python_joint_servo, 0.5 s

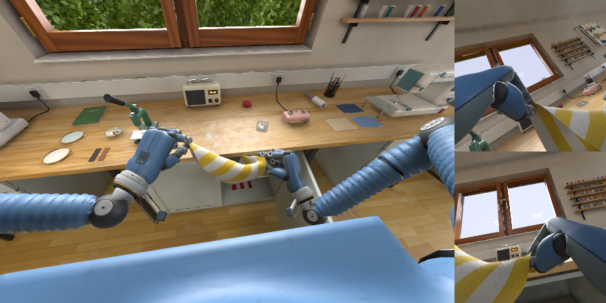R joints 79 51 29 121 -69 97 -4, 556 -244 870, 76 58 -29, 57 -37 73, 0, tips 25 61 198, 31 82 200, 11 72 101, -18 69 90. L joints 74 59 66 143 -50 63 -70, 550 86 1007, 74 -42 -53, -46 26 -85, 0, tips 25 -62 198, 30 -84 201, 11 -72 102, -18 -69 90. Torso joints 250. Head -8 46. Camera 97 -12 1414, 68 -10 -72, -14 -99 0
right.servo_j([1.382, 0.889, 0.507, 2.108, -1.200, 1.699, -0.071])
right.gripper.move(0.000)
right.move_thumb(0.025, 0.061, 0.198)
right.move_index(0.031, 0.082, 0.200)
right.move_middle(0.011, 0.072, 0.101)
right.move_ring(-0.018, 0.069, 0.090)
left.servo_j([1.287, 1.034, 1.156, 2.493, -0.876, 1.105, -1.230])
left.gripper.move(0.000)
left.move_thumb(0.025, -0.062, 0.198)
left.move_index(0.030, -0.084, 0.201)
left.move_middle(0.011, -0.072, 0.102)
left.move_ring(-0.018, -0.069, 0.090)
torso.move(0.250)
head.move(-0.139, 0.804)

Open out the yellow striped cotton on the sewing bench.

right.servo_j([1.588, 0.936, 0.444, 2.293, -1.177, 1.650, -0.546])
right.move_thumb(0.030, 0.094, 0.185)
right.move_index(0.038, 0.049, 0.185)
right.move_middle(0.011, 0.072, 0.102)
left.servo_j([1.271, 1.181, 1.119, 2.460, -1.002, 1.020, -1.104])
left.move_thumb(0.030, -0.094, 0.185)
left.move_index(0.037, -0.049, 0.185)
left.move_middle(0.011, -0.071, 0.102)
